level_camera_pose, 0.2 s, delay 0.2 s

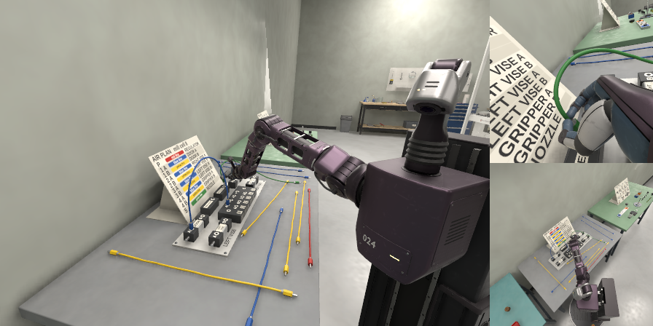R -106 446 1127, -81 54 22, 26 0 97, 0, tips 15 27 91, 16 41 92, 6 38 52, -8 37 47, -19 35 43. Base. Camera 541, 1 31 95, 100 -2 0
R474612532419554522526500597000t500500500i500500500m500500500r500500500l500500500 B500500500

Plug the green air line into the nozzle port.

R471614532419554522526500597000t503520488i504483485l501500500
